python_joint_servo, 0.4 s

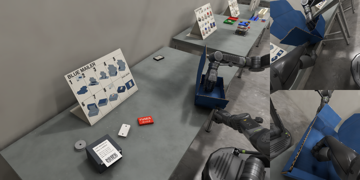R joints 43 28 -45 92 85 -84 -64, 409 -66 797, -3 10 -99, -30 95 10, 0, tips 14 45 123, 22 50 125, 5 49 125, -13 51 122, -28 89 109. L joints 64 85 -116 140 -16 -24 72, 260 200 787, 16 -16 -97, -70 67 -23, 0, tips 32 -78 95, 29 -146 94, 5 -40 64, -9 -38 59, -22 -38 55. Torso joints 268. Base. Camera 198 1049 1550, 48 -64 -60, -79 -61 1
right.servo_j([0.749, 0.494, -0.785, 1.614, 1.488, -1.460, -1.115])
right.gripper.move(0.000)
right.move_thumb(0.014, 0.045, 0.123)
right.move_index(0.022, 0.050, 0.125)
right.move_middle(0.005, 0.049, 0.125)
right.move_ring(-0.013, 0.051, 0.122)
right.move_little(-0.028, 0.089, 0.109)
left.servo_j([1.120, 1.476, -2.027, 2.449, -0.277, -0.422, 1.251])
left.gripper.move(0.000)
left.move_thumb(0.032, -0.078, 0.095)
left.move_index(0.029, -0.146, 0.094)
left.move_middle(0.005, -0.040, 0.064)
left.move_ring(-0.009, -0.038, 0.059)
left.move_little(-0.022, -0.038, 0.055)
torso.move(0.268)
base.move(0.000, 0.000, 0.000)

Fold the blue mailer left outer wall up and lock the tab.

right.servo_j([0.741, 0.491, -0.790, 1.606, 1.484, -1.455, -1.122])
right.move_thumb(0.018, 0.068, 0.111)
right.move_index(0.020, 0.036, 0.118)
right.move_middle(0.005, 0.042, 0.122)
right.move_little(-0.027, 0.089, 0.109)
left.servo_j([1.250, 1.480, -2.061, 2.443, 0.065, -0.364, 0.937])
left.gripper.move(0.002)
left.move_index(0.027, -0.150, 0.089)
left.move_middle(0.005, -0.040, 0.063)
left.move_ring(-0.010, -0.038, 0.058)
left.move_little(-0.022, -0.037, 0.055)
